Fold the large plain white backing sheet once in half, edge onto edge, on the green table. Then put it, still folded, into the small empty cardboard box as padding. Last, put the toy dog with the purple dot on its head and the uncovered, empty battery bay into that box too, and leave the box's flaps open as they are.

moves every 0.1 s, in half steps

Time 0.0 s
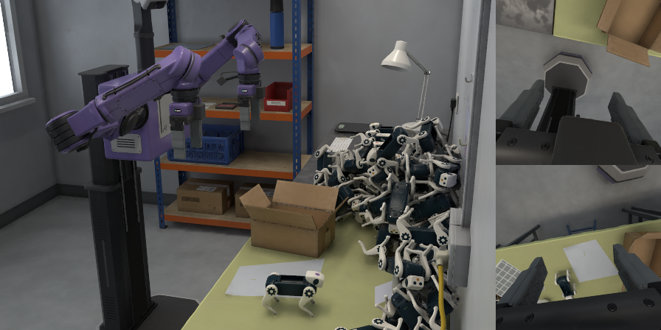C518 R461609611500600500529500596094e387594611 L499616703500600500471500404094e492555787

hold
R508506497500494500500 L498500514
R521516492500482500500 L498500536
R539530486500468500500 L497500558
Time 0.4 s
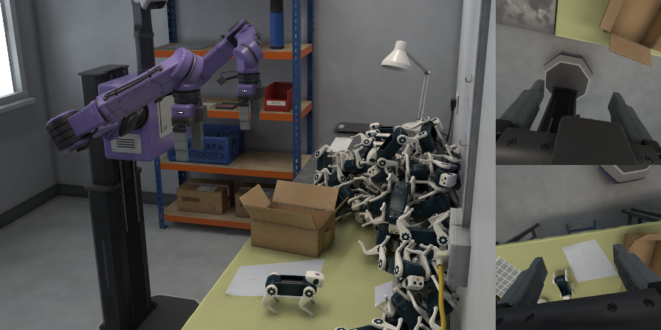C518 R463611610500600500524500597094e388593611 L498616706500600500471500404094e492555789

R558544482500452500500 L497500577
R576558474500438500500 L497500580
R590570467500426500500 L496500574
R598578464500420497500 L498500554
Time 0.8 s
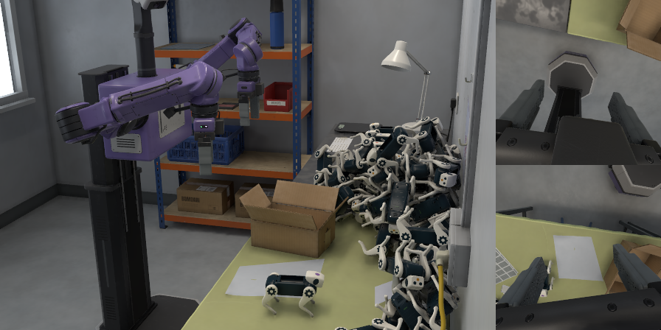C518 R473618607499600500496500600094e393588610 L498616717500600500471500404094e492555801

R602582462500416497500 L499500531
R605582462500414497500
R606582460500412497500
R606582460500412497500
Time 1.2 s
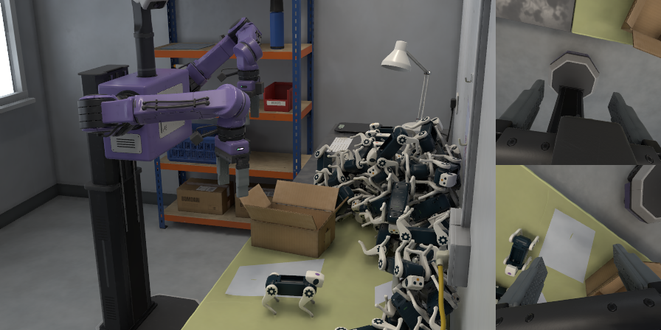C518 R491633600499600501447499584094e406583611 L498616721500600500471500404094e492555804

R605582462500412497500
R601588466500416497500
R593596473498420499500
R577610485498430499500
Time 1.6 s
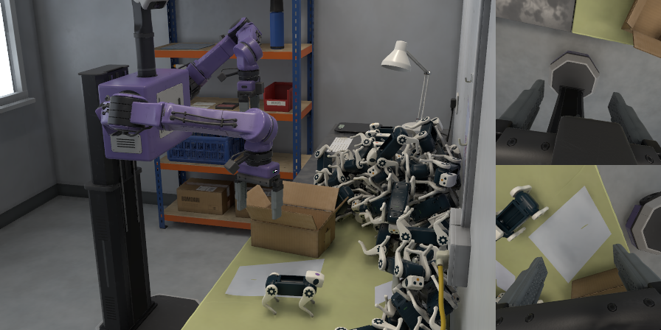C518 R506647594499600501415499553094e424584615 L498616721500600500471500404094e492555804

R557620499497440497500
R536628513498452496500
R523630523500462497500
R513622525500470497500
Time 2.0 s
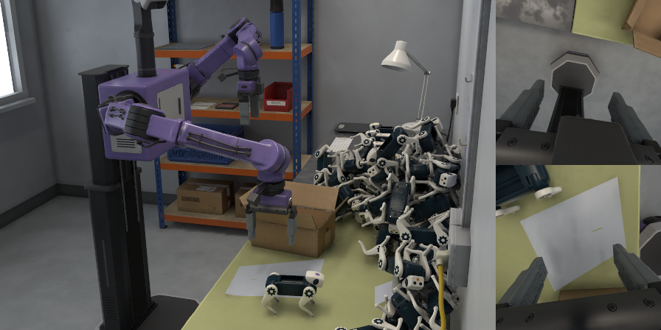C518 R513667596500600500404499529094e433591618 L498616721500600500471500404094e492555804

R510606525498476499500
R505576518498482499500
R502544513500490500500
hold
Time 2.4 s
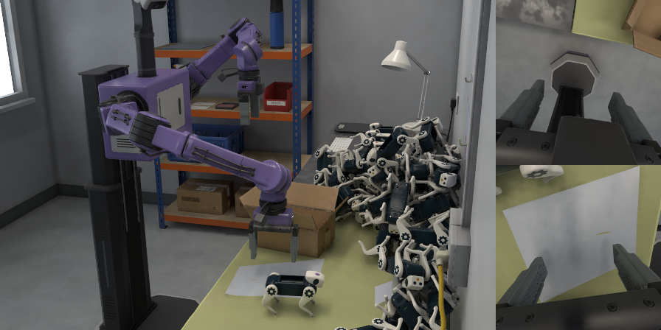C518 R514678599500600500402500520094e436597619 L498616721500600500471500404094e492555804

hold
hold
R500504500
R501524498
R503546500
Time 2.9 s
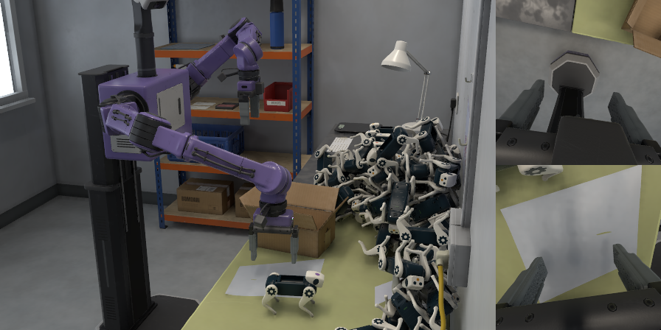C518 R514680599500600500402500519094e437598619 L498616721500600500471500404094e492555804

R503560500
R506560500
R503552500
R502540501
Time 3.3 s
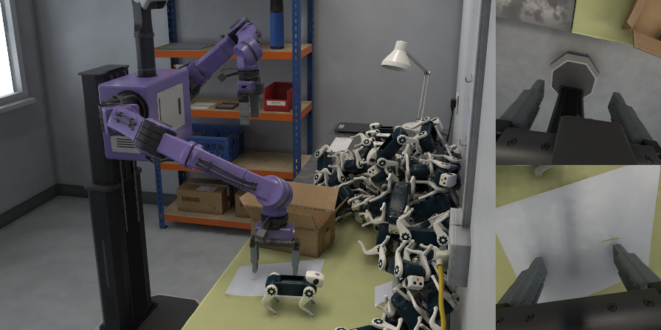C518 R514689599500600500402500519094e440603620 L498616721500600500471500404094e492555804

R500526500
hold
hold
hold
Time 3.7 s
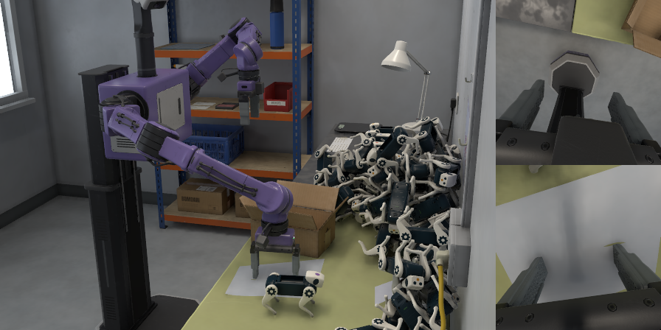C518 R514692599500600500402500519094e440605621 L498616721500600500471500404094e492555804

R499500502
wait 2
R500502500
R500504500
R500506500
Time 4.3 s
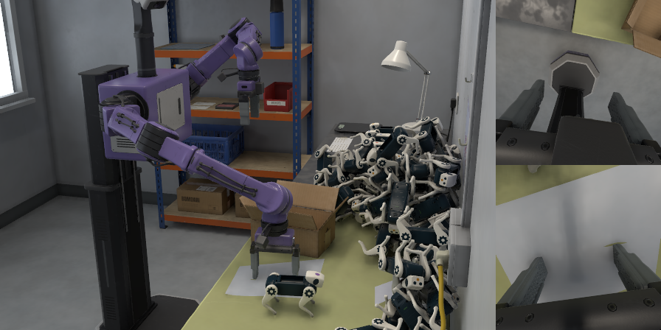C518 R514692599500600500402500519094e440605621 L498616721500600500471500404094e492555804

R500504500500500500497
R500502500500500500496
R500502500500500500508 L500500500
hold
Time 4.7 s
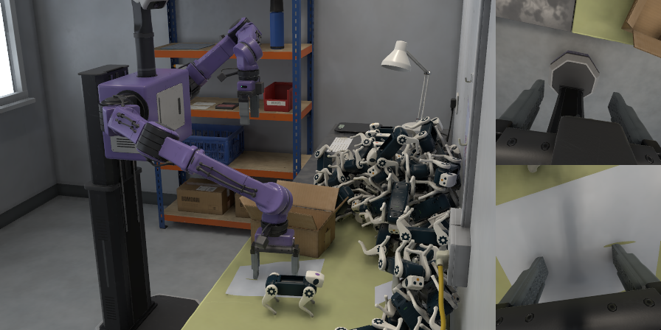C518 R514692599500600500402500519092e440605621 L498616721500600500471500404094e492555804

hold
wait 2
R486504498500504500500
R469504496500506500500
R450504499500506500500
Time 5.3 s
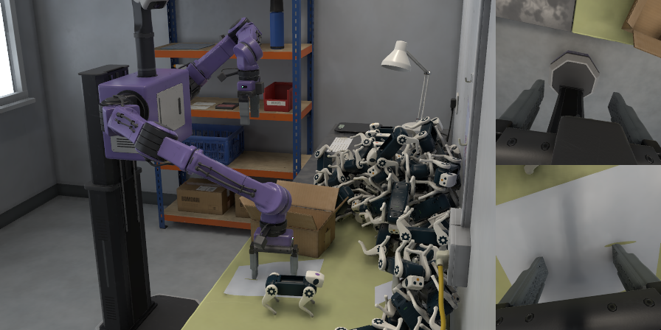C518 R513692599500600500402500521092e439604620 L498616721500600500471500404094e492555804

R438504504
R433504510
R430504513500502500500
R429504515
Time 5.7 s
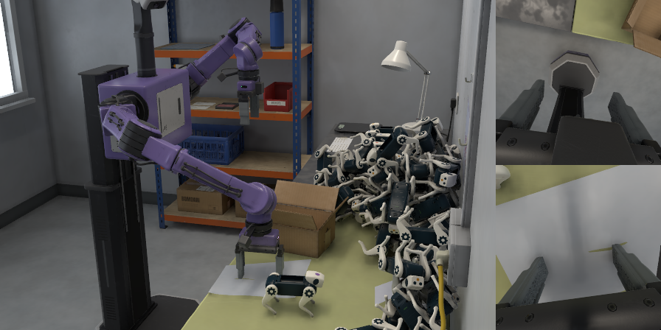C518 R503692600500600500403500523092e429601615 L498616721500600500471500404094e492555804

R429504515
R429504512500502500500
R428504506500504500500
R428504501500506500500
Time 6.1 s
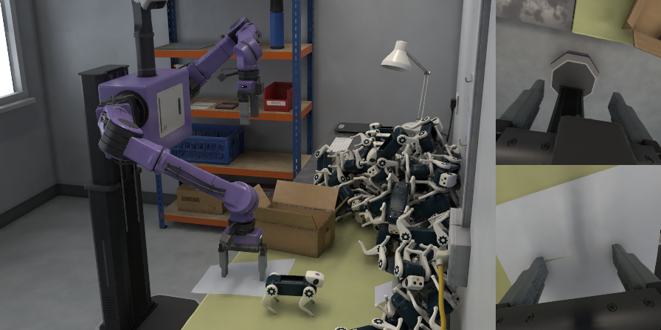C518 R492692602500600500403500524092e418600611 L498616721500600500471500404094e492555804

R428504498500506500500
R430504495500506500500
R436502494502506501500
R453502496502506501500
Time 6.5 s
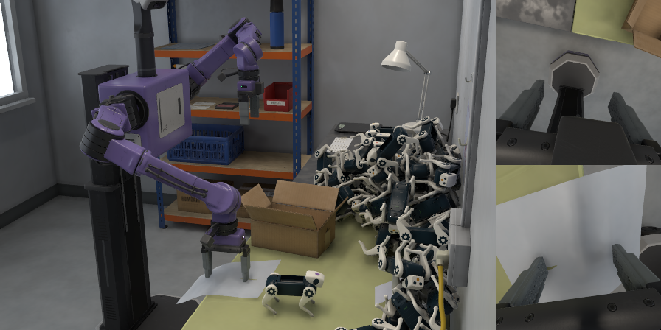C518 R482693601501600499404501527092e407600609 L498616721500600500471500404094e492555804

hold
hold
hold
hold
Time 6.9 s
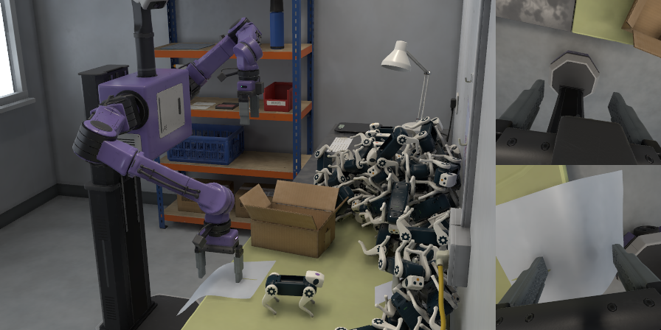C518 R478693601501600500404501528092e403600609 L498616721500600500471500404094e492555804

hold
hold
R498508499498500490500
R500514497493500478500
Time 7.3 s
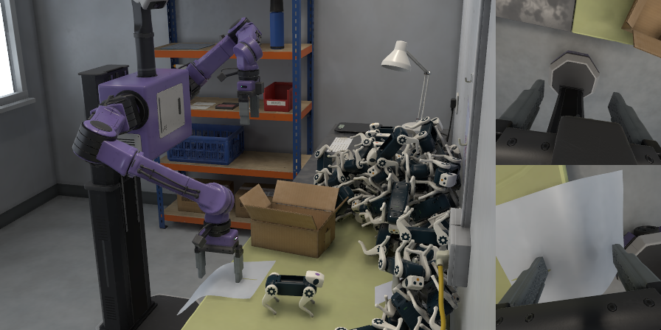C518 R478693601502600500404502528092e403600609 L498616721500600500471500404094e492555804

R500520497489500467500
R501522498487500460500
R504524498487500454500
R507522498487500454496
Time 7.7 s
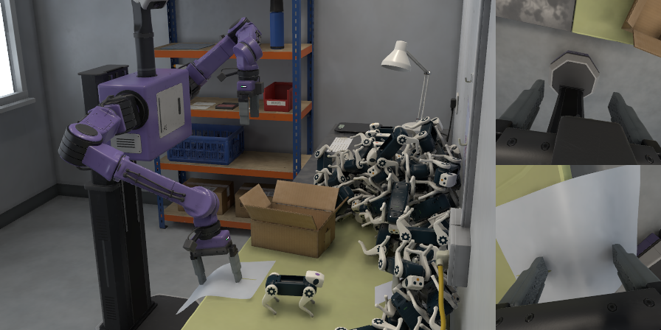C518 R479695601522597493407523527092e393603609 L498616721500600500471500404094e492555804

R508522497486500453500
R511520496486500453495
R515516495486500453500
R514514496487500454490
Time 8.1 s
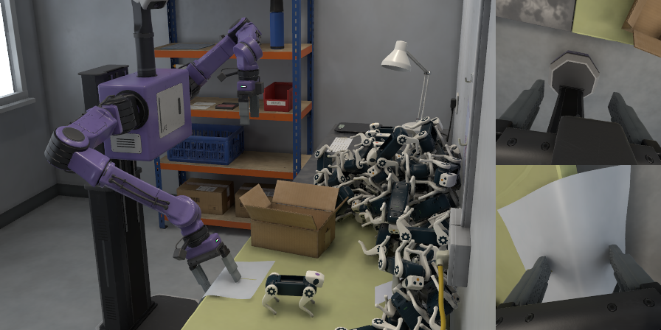C518 R481698600547587485416549524083e384605611 L498616721500600500471500404094e492555804

R513508498490500457500
R503506503492500464490
R495498506494498473490
R484494510496498483490
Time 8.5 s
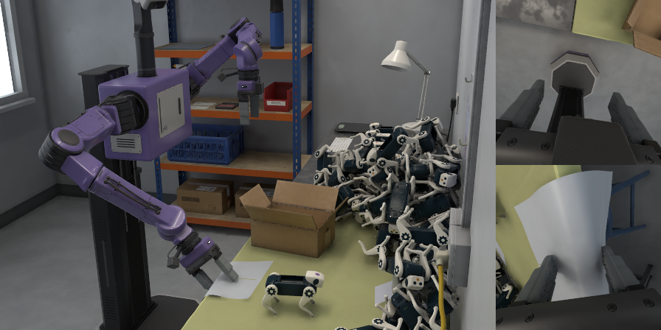C518 R482698599564574480429567521064e380606612 L498616721500600500471500404094e492555804

R481482510496498489490
R478476507498500493490
R479466506498500496490e457494516
R478464507500500497490
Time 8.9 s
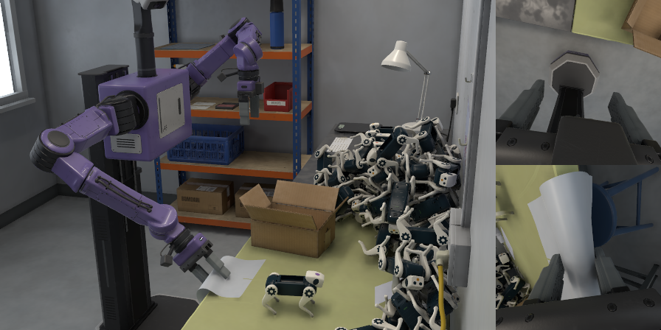C518 R479694600568570479433571520044e373607615 L498616721500600500471500404094e492555804

R478464507500500497490
R478464507500500497490
R479466506500500497490
R478468507498500496490
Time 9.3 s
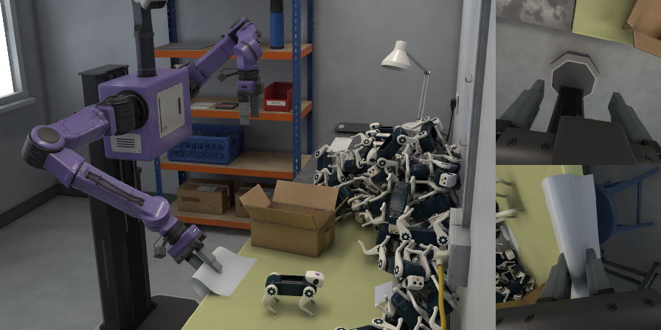C518 R475689602569569479434572520024e367605618 L498616721500600500471500404094e492554804

R479470506498500496490
R479474506498500496494
R486480504498500496500
hold
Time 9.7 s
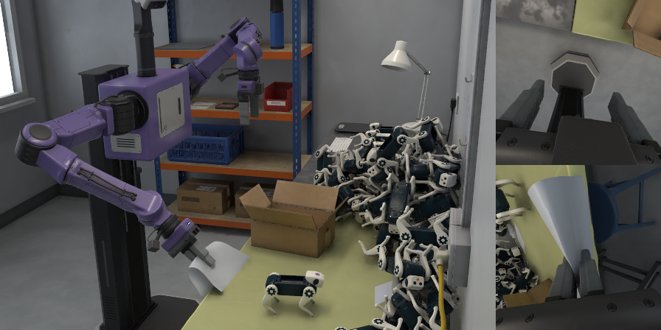C518 R472685603571567479435574519011e361604621 L498616721500600500471500404094e492554804

hold
R499498502500500500494
R499500502500500500494
hold
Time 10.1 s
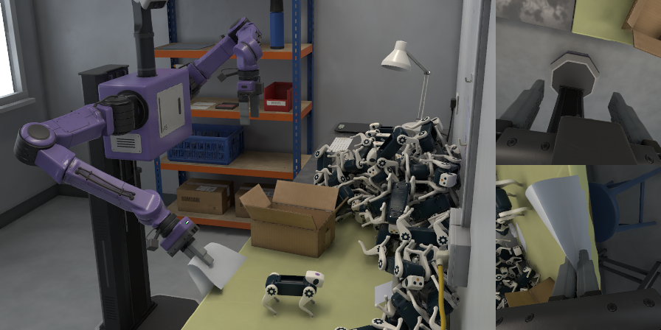C518 R472684603571567479436574519006e360604621 L498616721500600500471500404094e492554804

hold
hold
R503474500502500504500
R507450498504500511500
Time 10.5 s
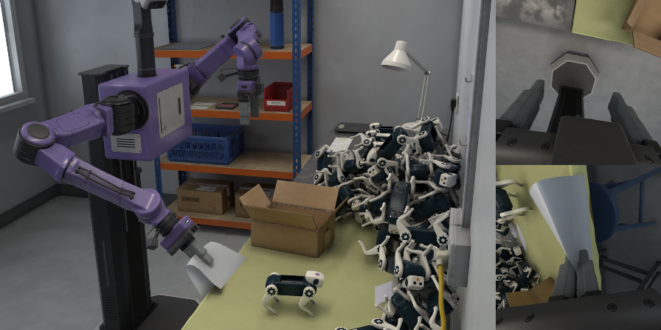C518 R472682603571568479435574519006e360604621 L498616721500600500471500404094e492554804

R518430495504500514500
R536430492
R564448484500498500500
R588474476498498490500
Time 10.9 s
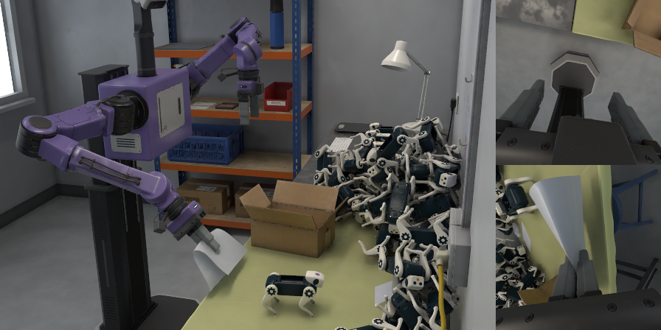C518 R476673601567571480432570520006e363599619 L498616721500600500471500404094e492554804

R602498472495500482500
R600516471494500479500
R571536480494500479500
R536552489495500482500
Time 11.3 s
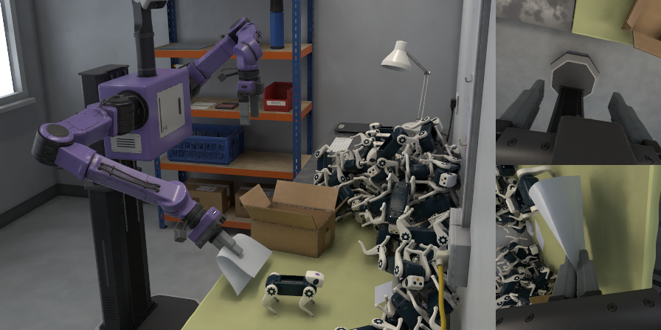C518 R492675596575563478440578518006e375603614 L498616721500600500471500404094e492554804

R504562498495500488500
R486564504497500492500
R479554503
R483544507498500496500
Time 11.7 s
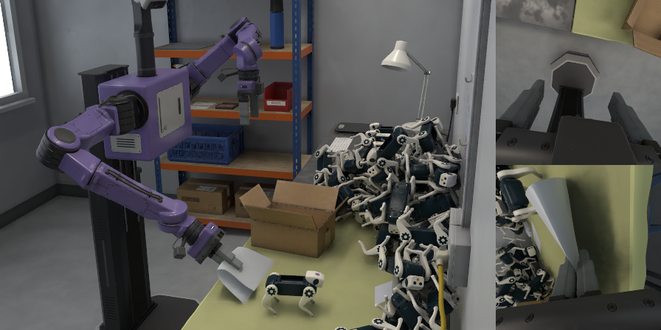C518 R491685596577559477444581517006e379605612 L498616721500600500471500404094e492554804

R486534507
R491530508500500497500
R493522508
hold
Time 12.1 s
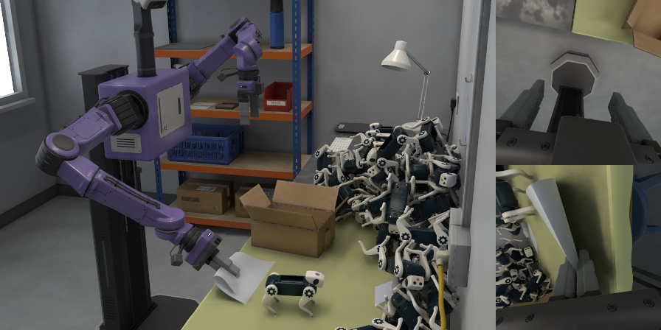C518 R489689597578558476445582516006e377609613 L498616721500600500471500404094e492554804

R499506504
hold
hold
hold
R505492497502500507500e507490495
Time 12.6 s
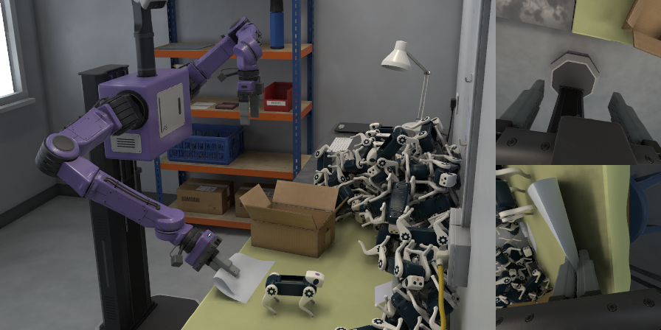C518 R489689598578558476445582516006e377610614 L498616721500600500471500404094e492554804

R514484493504500517519e516478490
R521476492507500525500
R524474494509500529538
R517474499511500533500
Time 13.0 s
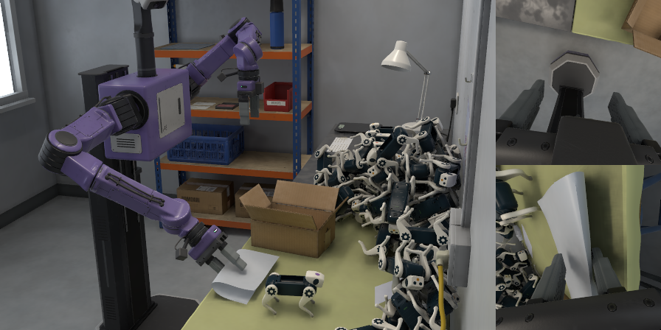C518 R492686596572566478437575519051e380607612 L498616721500600500471500404094e492554804

R502480504513500540523
R489478509514498544500
R474484514514496547510
R467484516513488549500
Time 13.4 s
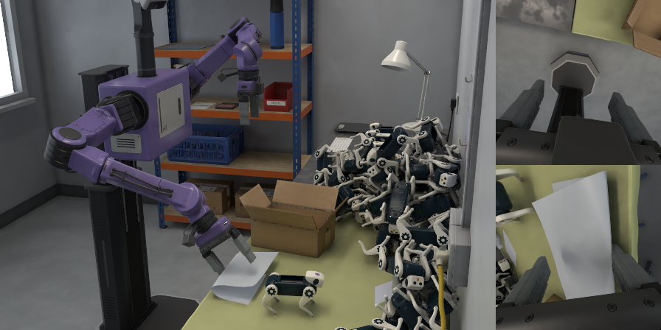C518 R491683596555582482421557524085e384604611 L498616721500600500471500404094e492554804

R464486517508478549507
R467486514502462547500
R471484512496446544500
R475484510493432542500
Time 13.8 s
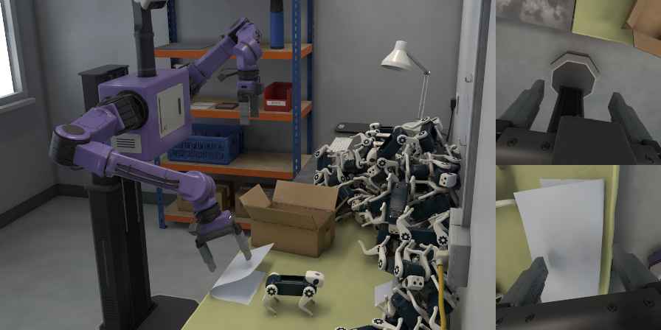C518 R486681599534594492407535510092e388602610 L498616721500600500471500404094e492554804

R478484507491424537500
R485486505489418533500
R486488504489412530500
R490490502490408526500
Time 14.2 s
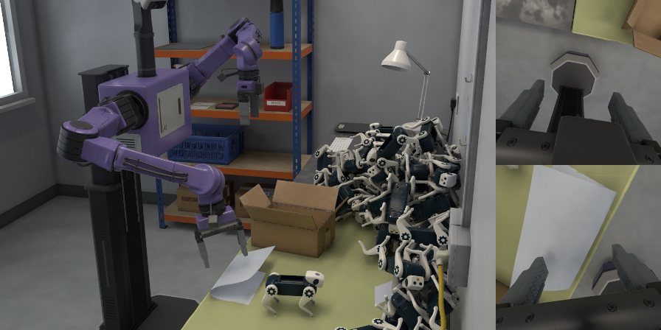C518 R483679600517598497407515467092e393600609 L498616721500600500471500404094e492554804

R493492502492404525500
R497494500493404520500
R501496498495406517500
R504498498498414514500e530494499
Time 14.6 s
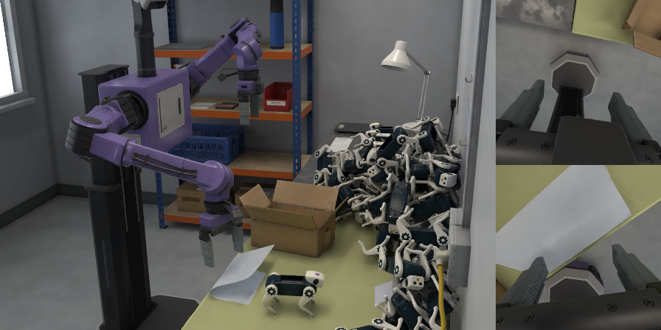C518 R482678600506600499435503424092e399597609 L498616721500600500471500404094e492554804

R504498498499426510500
R503500500501440508500
R503500500500456506500
R503500500499472504500
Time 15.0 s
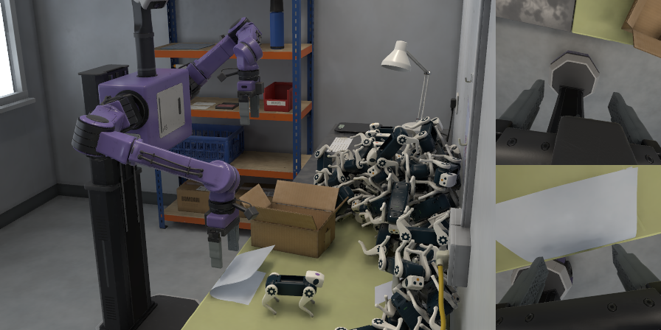C518 R482677599501600500463501407092e403596609 L498616721500600500471500404094e492554804

hold
hold
hold
hold
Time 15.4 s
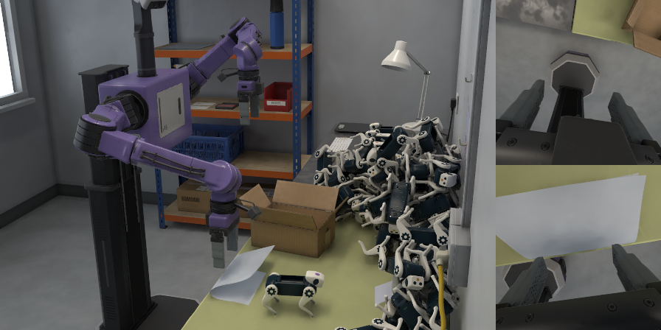C518 R483678599500600500472500404092e404596609 L498616721500600500471500404094e492554804

R501522496
R502546491
R505562488
R508564491
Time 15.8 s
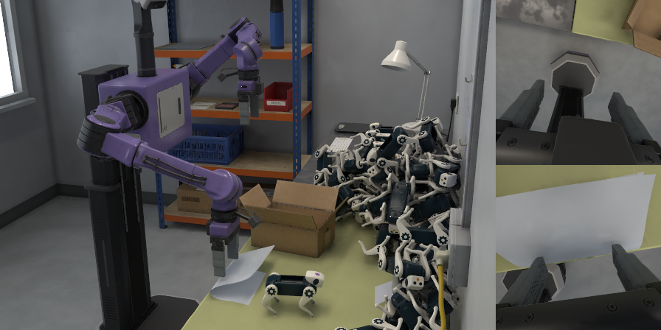C518 R483684598499600500471500404092e406597609 L498616721500600500471500404094e492554804

R507554495
R504544498
R501532498
R500526500
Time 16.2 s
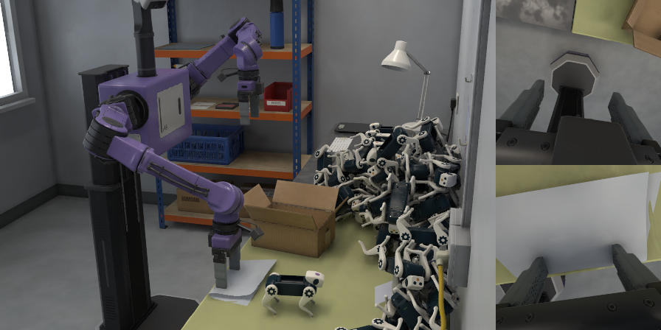C518 R484691598499600500471500404091e410598610 L498616721500600500471500404094e492554804

R500516500
R500510500
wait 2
R500504500500500500500
hold
R500500500
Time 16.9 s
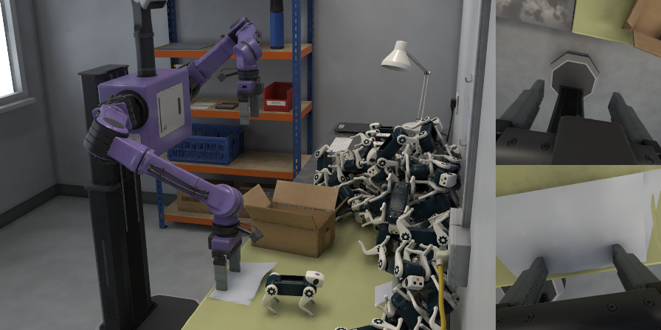C518 R484692598500600500471500404091e411599610 L498616721500600500471500404094e492554804

R500476500
R498448499500502500500
R497420500500508497500
R495406503500520497500
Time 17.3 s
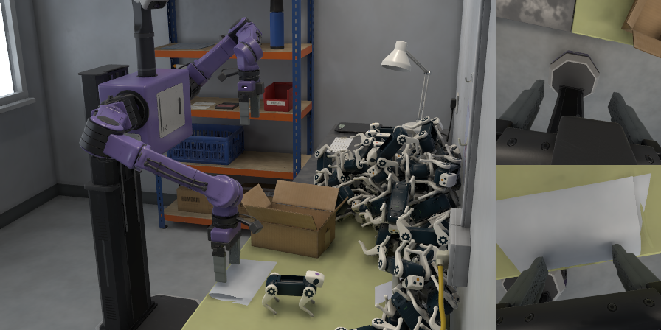C518 R484684598501600500469500405092e408597609 L498616721500600500471500404094e492554804

R488418505501540493500
R483436507501562490500
R478458507502582486500
R476472509505594483500
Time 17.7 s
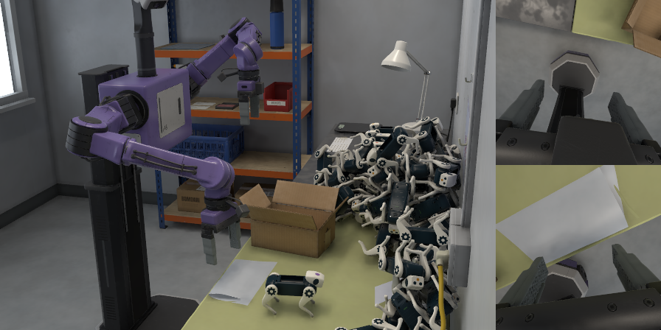C518 R481674599507600499439503421092e398597609 L498616721500600500471500404094e492554804

R476486509507598480500
R476494509508600475500
R478506507511600472500
R481514507514600469500
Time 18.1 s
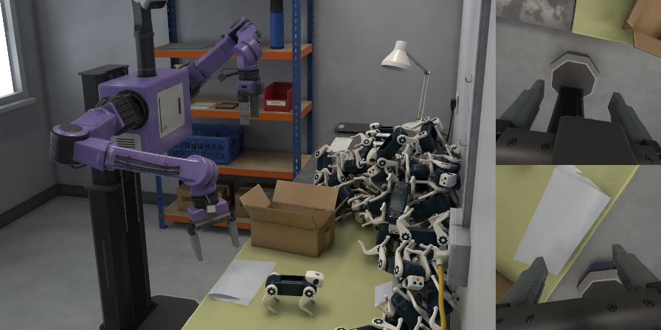C518 R477674600519598497408517464092e387602610 L498616721500600500471500404094e492554804

R482524505516598466500
R485530505516592461500
R490536502512580450500
R494538500508564443500
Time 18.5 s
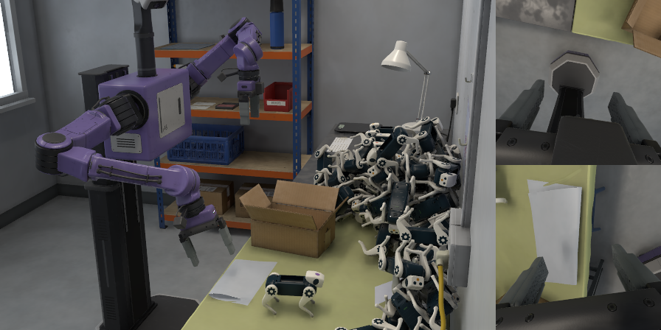C518 R475679600538592490409539512092e375609614 L498616721500600500471500404094e492554804

R500536500500540439500
R503530503493520441500
R505524504491508450500
R505518504492502461500
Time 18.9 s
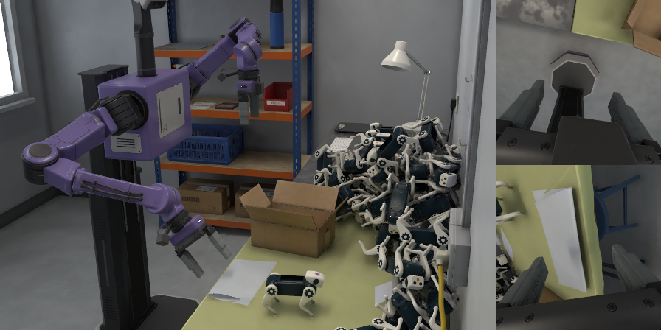C518 R476684600562576481427565522092e363618622 L498616721500600500471500404094e492554804

R503510503494500476500
hold
hold
hold
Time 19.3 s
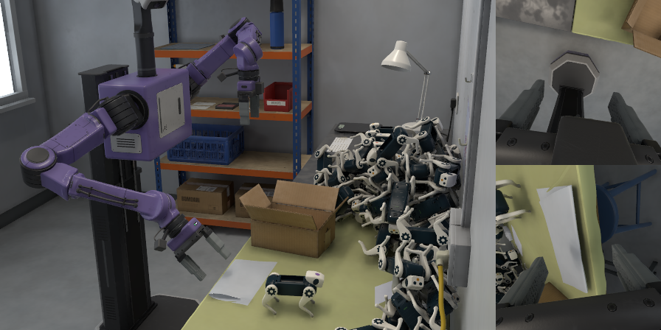C518 R476684600568571480432571520092e360621625 L498616721500600500471500404094e492554804

hold
R511524496500500497500
R522548493498500493500
R532566491497500492500
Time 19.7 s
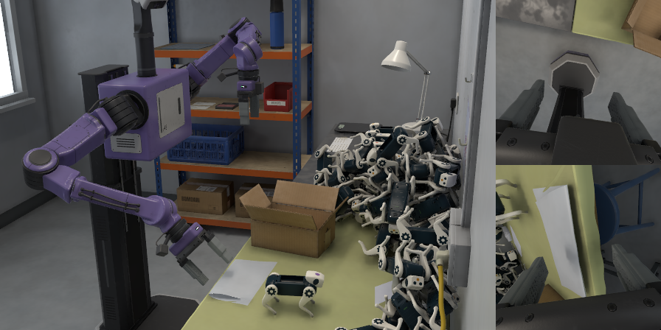C518 R478689600569569479434572520092e361622625 L498616721500600500471500404094e492554804

R532572491497500492500
R524566494
R511556499
R495542503500500497500
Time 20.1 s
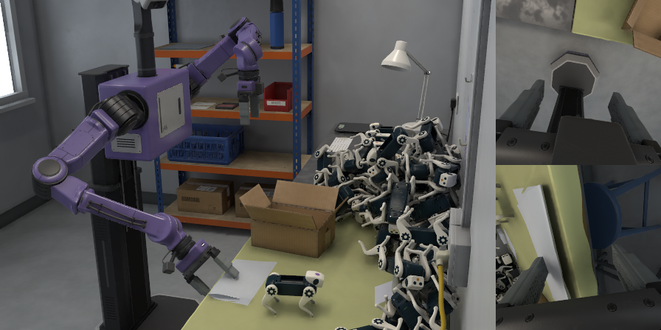C518 R481699599571567479436574519092e366628624 L498616721500600500471500404094e492554804

R481530507498500496500
R467518511500500494500
R460508513498500493500
R461502511497500492500
